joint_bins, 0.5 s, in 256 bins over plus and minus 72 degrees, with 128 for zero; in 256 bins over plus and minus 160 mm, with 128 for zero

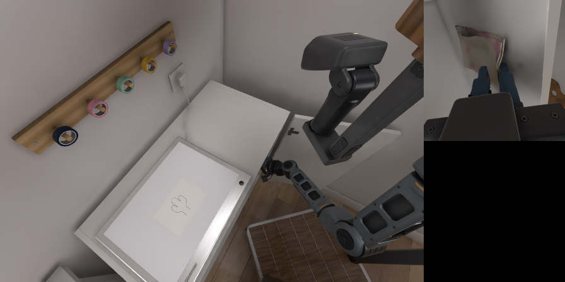R joints 24 -22 -23 84 57 -39 1, 639 207 475, 57 59 -57, -40 -40 -82, 18. Torso joints 299. Camera 242 479 1446, 51 -9 -85, -22 -97 -4

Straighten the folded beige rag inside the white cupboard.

125 117 141 147 125 115 129 156 128
